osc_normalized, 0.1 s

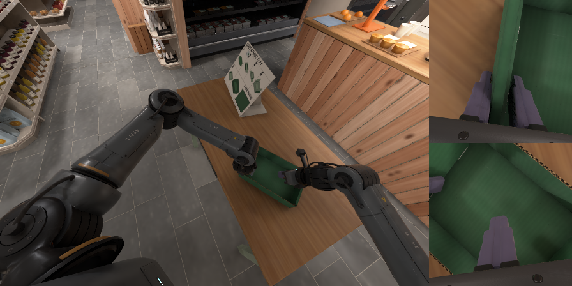R 587 -29 78, 16 39 -91, 84 -53 -8, 0. L 540 122 24, 42 4 -91, 12 -99 1, 25. Base. Camera 212 46 706, 40 36 -84, 66 -75 0

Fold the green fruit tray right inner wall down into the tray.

[0.028, 0.087, 0.055, -0.007, -0.008, 0.110, 1.00, 0.006, -0.002, -0.001, 0.000, 0.007, 0.000, 1.00, 0.000, 0.000, 0.000]
